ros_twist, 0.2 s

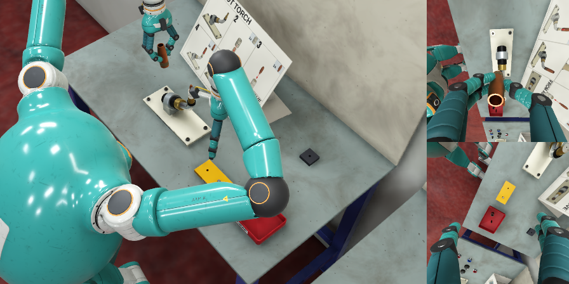R 387 -153 1105, 0 -1 -100, 80 60 0, 126, tips 0 -75 146, 12 74 147, -12 74 147. L 424 196 1065, -1 -18 -98, 100 0 -1, 13, tips 0 16 145, 12 -12 146, -12 -16 146. Base. Camera -132 -826 2233, 35 47 -81, 82 -57 2

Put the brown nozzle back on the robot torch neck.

right_twist: {linear: {x: 0.000, y: 0.000, z: 0.000}, angular: {x: 0.00, y: 0.00, z: 0.00}}
right_gripper: {position: 0.126}
right_thumb: {thumb_x: 0.000, thumb_y: 0.000, thumb_z: 0.000}
right_index: {index_x: 0.000, index_y: 0.000, index_z: 0.000}
right_middle: {middle_x: 0.000, middle_y: 0.000, middle_z: 0.000}
left_twist: {linear: {x: 0.019, y: -0.089, z: 0.034}, angular: {x: 0.12, y: 0.02, z: 0.00}}
left_gripper: {position: 0.000}
left_thumb: {thumb_x: 0.000, thumb_y: 0.000, thumb_z: 0.000}
left_index: {index_x: 0.000, index_y: 0.000, index_z: 0.000}
left_middle: {middle_x: 0.000, middle_y: 0.000, middle_z: 0.000}
cmd_vel: {linear: {x: 0.000, y: 0.000}, angular: {z: 0.00}}
